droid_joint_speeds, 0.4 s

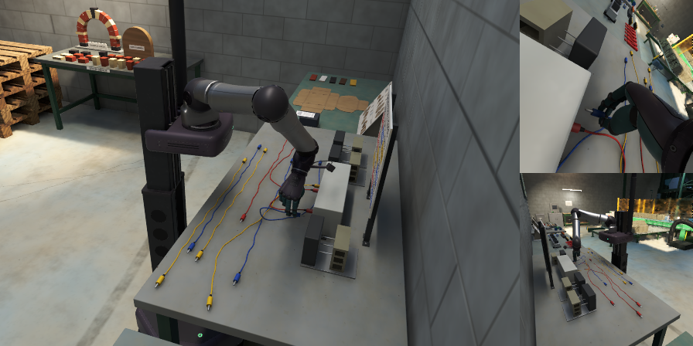R joints 41 78 50 108 86 -85 -7, 418 -107 53, -1 0 -100, -33 -94 0, 7, tips 13 34 124, 25 56 126, 6 56 125, -10 42 56, -22 42 51. Torso joints 864. Base. Camera 400 -1215 855, -9 86 -51, 99 13 5

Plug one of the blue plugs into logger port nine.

[-0.04, 0.02, 0.02, -0.18, 0.04, -0.01, -0.10, 1.00, 0.000, 0.000, 0.000, 0.000, 0.000, 0.000, 0.000, 0.000, 0.000, 0.000, 0.000, 0.000, 0.000, 0.000, 0.000, 0.000, 0.000, 0.000, 0.000]
